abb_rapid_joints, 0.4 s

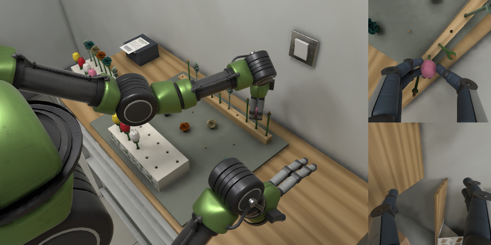R joints 4 -7 137 -3 -108 -4, 521 -259 233, 88 -6 -47, 47 4 88, 126, tips 0 -75 146, 12 74 147, -12 74 147. L joints -19 47 46 -34 -71 -121, 751 54 118, 0 0 -100, 82 58 0, 22, tips 0 19 145, 12 -20 146, -12 -20 147. Torso joints 704. Base. Camera 103 -487 909, 39 59 -70, 78 -62 -8
T_ROB_R: MoveAbsJ [4.2,-7.4,137.5,-3.0,-107.6,-4.4], vmax, fine, tool0;
T_ROB_R: g_MoveTo 126.1;
T_ROB_R: Set_thumb [0.0,-74.9,145.6];
T_ROB_R: Set_index [11.5,73.7,146.7];
T_ROB_R: Set_middle [-11.5,73.7,146.7];
T_ROB_L: MoveAbsJ [-18.7,47.2,46.3,-33.6,-70.8,-121.2], vmax, fine, tool0;
T_ROB_L: g_MoveTo 22.4;
T_ROB_L: Set_thumb [0.0,19.3,144.5];
T_ROB_L: Set_index [11.5,-20.2,146.0];
T_ROB_L: Set_middle [-11.5,-20.1,146.6];
Set_torso [704.3];
Set_base [0.0,0.0,0.0];

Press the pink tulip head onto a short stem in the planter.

T_ROB_R: MoveAbsJ [4.2,-7.5,137.7,-3.0,-107.7,-4.4], vmax, fine, tool0;
T_ROB_R: Set_index [11.5,73.6,146.8];
T_ROB_R: Set_middle [-11.5,73.6,146.8];
T_ROB_L: MoveAbsJ [-18.8,41.2,67.3,-31.7,-83.3,-129.3], vmax, fine, tool0;
T_ROB_L: g_MoveTo 7.7;
T_ROB_L: Set_thumb [0.0,6.0,139.6];
T_ROB_L: Set_index [11.5,-8.9,142.3];
T_ROB_L: Set_middle [-11.5,-7.6,142.6];
